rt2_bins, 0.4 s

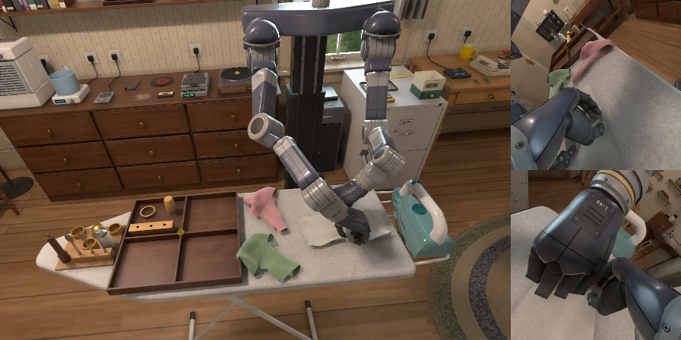R 604 -9 893, -4 1 -100, 0 100 1, 18, tips 16 33 123, 21 64 124, 4 69 124, -13 62 121, -28 64 109. L 515 -13 894, 4 0 -100, 0 100 0, 17, tips 16 -33 123, 21 -66 124, 4 -66 125, -13 -62 122, -28 -65 109. Base. Camera 1173 -302 1649, -77 3 -64, 8 100 -5

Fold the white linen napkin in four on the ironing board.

0 128 128 128 128 128 128 195 128 128 128 128 129 129 128 128 128 128 127 128 128 127 128 128 128 128 127 128 128 196 128 131 129 128 128 128 128 128 128 128 129 128 128 128 128 128 128 128
